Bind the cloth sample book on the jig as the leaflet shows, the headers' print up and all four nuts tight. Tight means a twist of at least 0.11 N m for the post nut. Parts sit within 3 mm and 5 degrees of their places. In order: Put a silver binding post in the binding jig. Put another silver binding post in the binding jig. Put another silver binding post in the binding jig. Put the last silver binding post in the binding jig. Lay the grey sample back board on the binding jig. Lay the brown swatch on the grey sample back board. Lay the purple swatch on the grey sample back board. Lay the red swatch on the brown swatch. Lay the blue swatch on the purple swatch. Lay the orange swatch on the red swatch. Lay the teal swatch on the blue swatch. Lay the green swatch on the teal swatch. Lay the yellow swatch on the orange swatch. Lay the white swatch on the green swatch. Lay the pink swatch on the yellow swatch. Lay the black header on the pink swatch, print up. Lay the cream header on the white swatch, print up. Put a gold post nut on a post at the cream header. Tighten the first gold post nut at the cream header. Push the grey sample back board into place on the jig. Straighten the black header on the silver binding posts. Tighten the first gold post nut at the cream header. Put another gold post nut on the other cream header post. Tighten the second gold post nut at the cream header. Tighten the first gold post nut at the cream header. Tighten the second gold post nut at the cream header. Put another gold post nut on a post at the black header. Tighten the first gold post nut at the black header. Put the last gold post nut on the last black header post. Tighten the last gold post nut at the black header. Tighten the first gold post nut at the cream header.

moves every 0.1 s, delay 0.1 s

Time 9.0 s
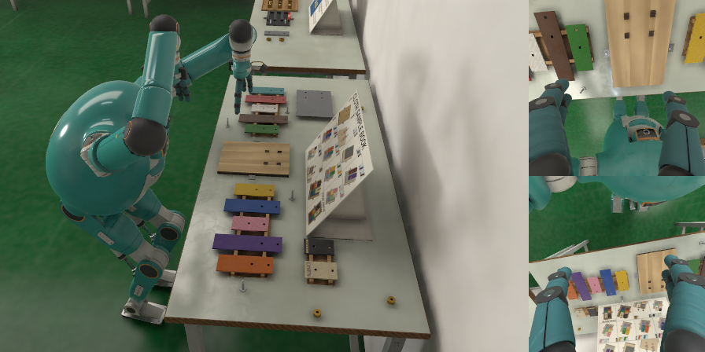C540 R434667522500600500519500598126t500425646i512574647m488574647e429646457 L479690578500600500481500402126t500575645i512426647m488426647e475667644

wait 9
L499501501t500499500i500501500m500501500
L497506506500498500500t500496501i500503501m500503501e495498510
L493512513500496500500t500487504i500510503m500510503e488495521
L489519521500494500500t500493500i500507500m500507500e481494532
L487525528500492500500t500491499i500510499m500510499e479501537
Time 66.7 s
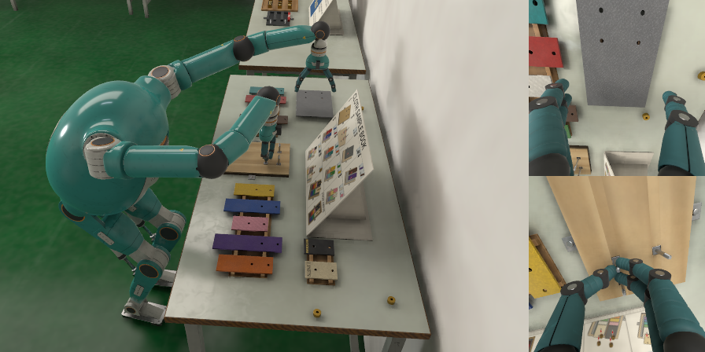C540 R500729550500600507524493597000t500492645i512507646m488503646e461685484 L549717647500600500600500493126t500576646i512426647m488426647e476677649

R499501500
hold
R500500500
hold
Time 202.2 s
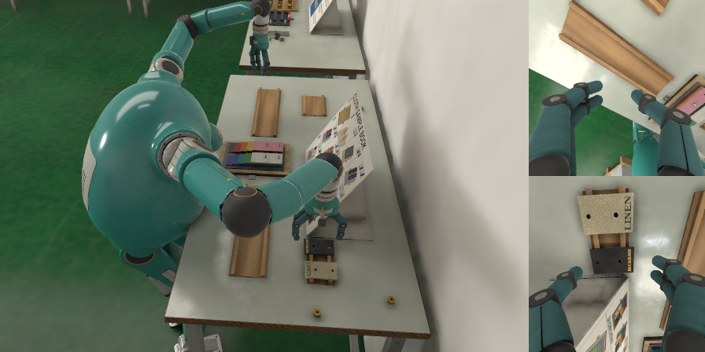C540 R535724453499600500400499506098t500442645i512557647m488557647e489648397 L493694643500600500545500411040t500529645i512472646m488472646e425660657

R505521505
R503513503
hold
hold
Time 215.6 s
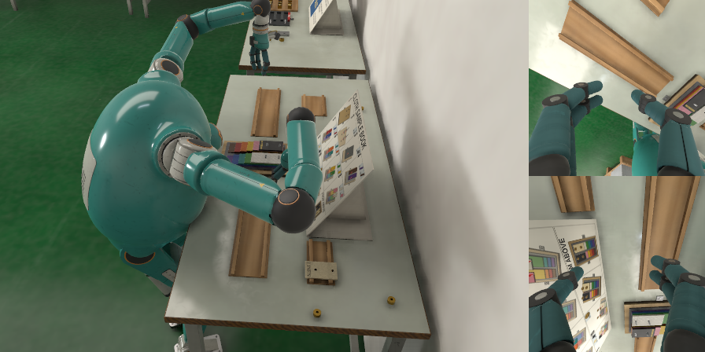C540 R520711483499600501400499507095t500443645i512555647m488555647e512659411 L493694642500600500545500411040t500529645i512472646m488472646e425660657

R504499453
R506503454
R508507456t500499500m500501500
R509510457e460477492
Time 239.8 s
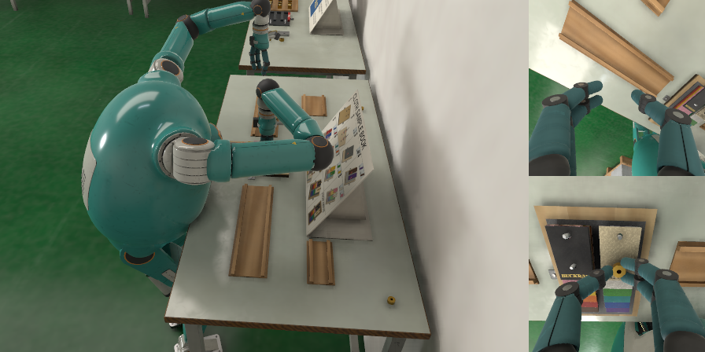C540 R499726551499600500501500400009t500487644i512513646m488513645e532678485 L493694643500600500545500411040t500529645i512472646m488472646e425660657

R500501500
R500501500
hold
hold
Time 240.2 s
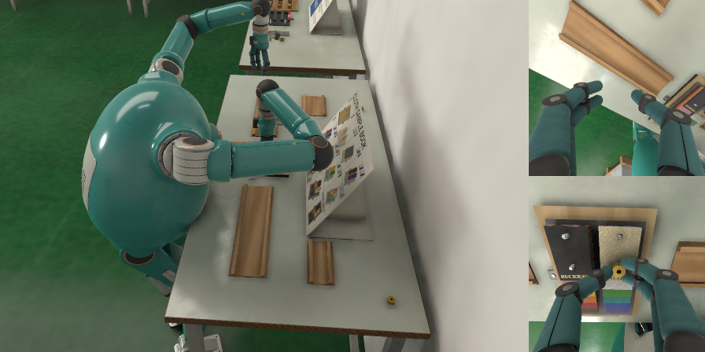C540 R499727551499600500501500400009t500487644i512513646m488513645e532678485 L493694643500600500545500411040t500529645i512472646m488472646e425660657

hold
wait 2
R500500500500511500500
R501501500500523500500
R501501500500536500500
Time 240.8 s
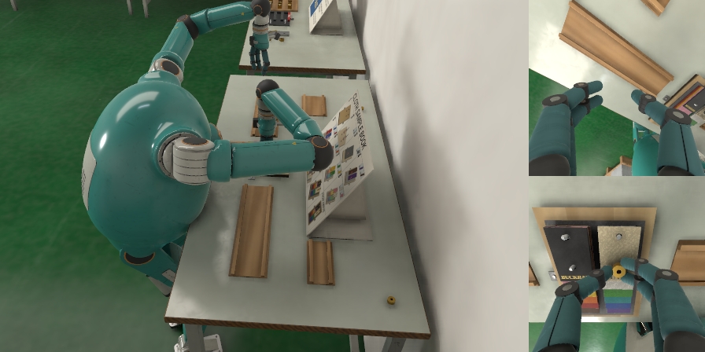C540 R499727551499600500494500400009t500487645i512513646m488513645e532678485 L493694643500600500545500411040t500529645i512472646m488472646e425660657

R501501499500546500500
R501501499500551500500
R501501499500552500500
R500500498500551500500e500500498
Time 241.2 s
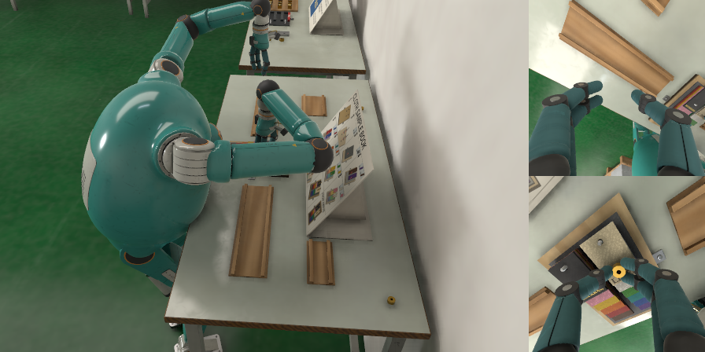C540 R500727551499600500435500424009t500487645i512513646m488513645e532680484 L493694643500600500545500411040t500529645i512472646m488472646e425660657

R500500498500551500500e500499498
R500501499500552500500
R500501499500552500500e500499499
R500500499500552500500e502489499
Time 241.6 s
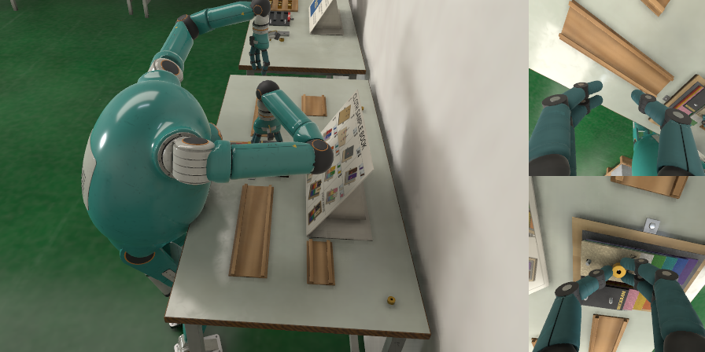C540 R500727551500600501400500492009t500487645i512513646m488512645e532680484 L493694643500600500545500411040t500529645i512472646m488472646e425660657

R499500499500552500500e502489499
R498500499500552500500e500497500
R499500499500551500500e499501500
R498500500500551501500e500502501
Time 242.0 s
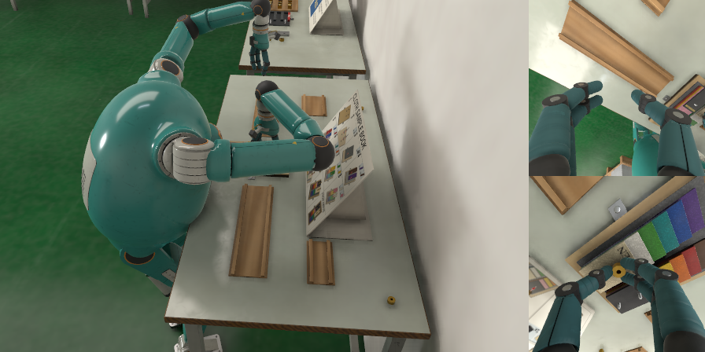C540 R500727550501600501424500565009t500487645i512513646m488512645e533677483 L493694643500600500545500411040t500529645i512472646m488472646e425660657

R498500500500551501500
R498500500500551500500
R498500500500552500500
R499500500500552500500
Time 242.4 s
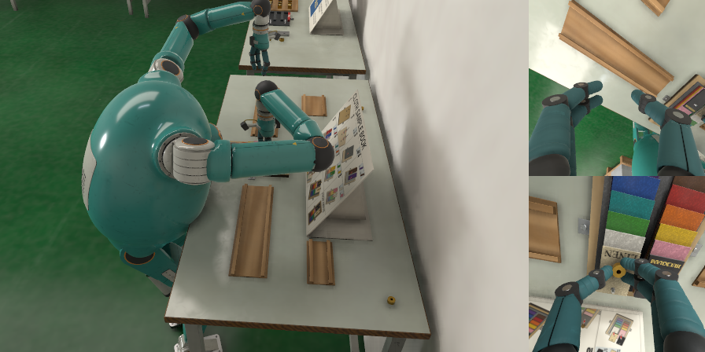C540 R499727550501600500491500600009t500487645i512513646m488512645e532678484 L493694643500600500545500411040t500529645i512472646m488472646e425660657

R499500500500551500500
R499500501500552500500
R499500501500552500500e500493502
R499500502500551500500e501485501
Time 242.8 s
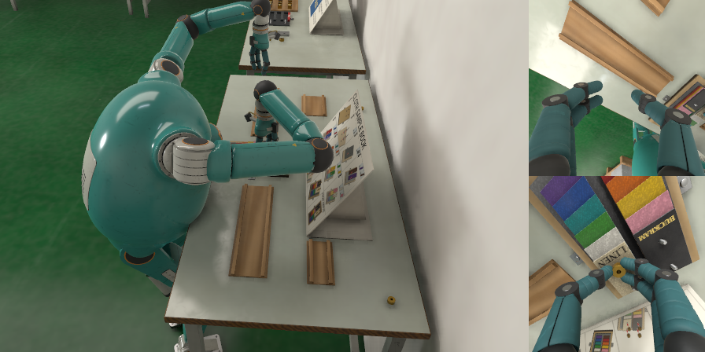C540 R499727550501600500565500576009t500487645i512513646m488512645e532680485 L493694643500600500545500411040t500529645i512472646m488472646e425660657

R500500502500551500500e500491501
R500500501500552500500e500499501
R500500501500552500500
R501500501500552500500
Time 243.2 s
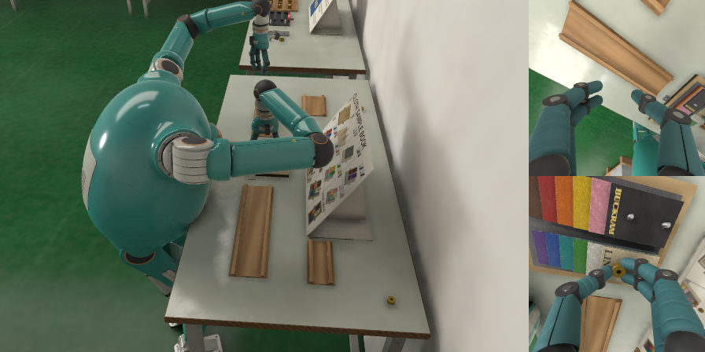C540 R498727551501600499600500508009t500487645i512513646m488512645e532676485 L493694643500600500545500411040t500529645i512472646m488472646e425660657

R501501501500550500500
R501501501500540500500
R501500501500529500500
R501500500500516500500
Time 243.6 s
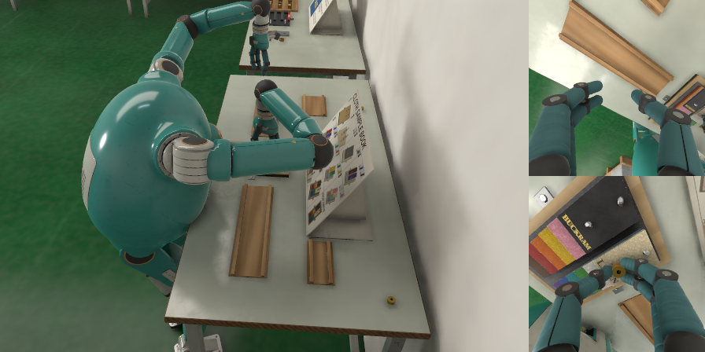C540 R499727551500600499581500441009t500487645i512513646m488512645e532677485 L493694642500600500545500411040t500529645i512472646m488472646e425660657

R500500500
hold
hold
Rm500495498
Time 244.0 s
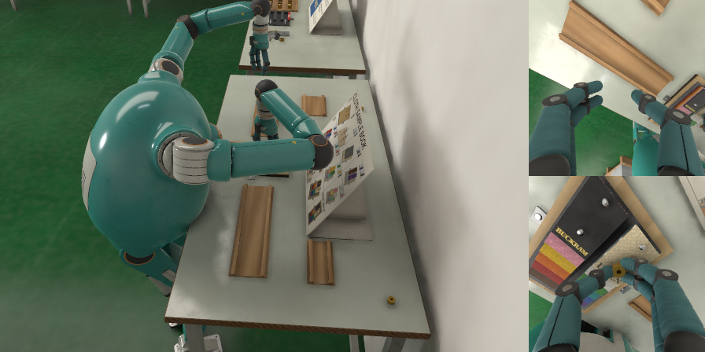C540 R499727551500600499572500430009t500487645i512513646m488512645e532678485 L493694643500600500545500411040t500529645i512472646m488472646e425660657

Rt500503499i500497499m500498499
Rt500499500i500501500m500501500
Rt500498500i500502500m500501500
Rt500497500i500503500m500503500
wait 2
R500501500500494500500
R500501500500483500500t500498500i500501500
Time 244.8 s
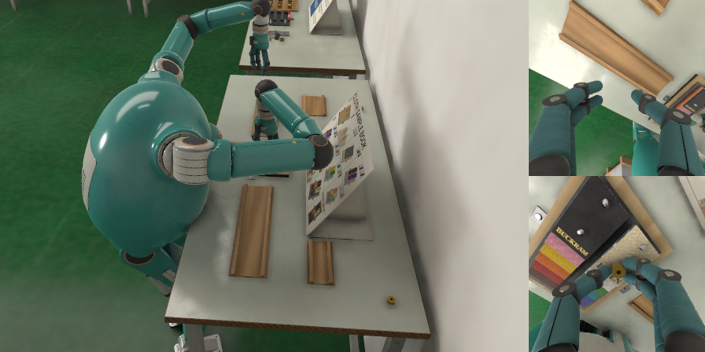C540 R499727551500600499572500430016t500483645i512516646m488516645e532678485 L493694643500600500545500411040t500529645i512472646m488472646e425660657

R500500500500470500500i500502501m500501501
R499500500500458500500m500502501
R499500499500451500500
R499500499500449500500e501495498
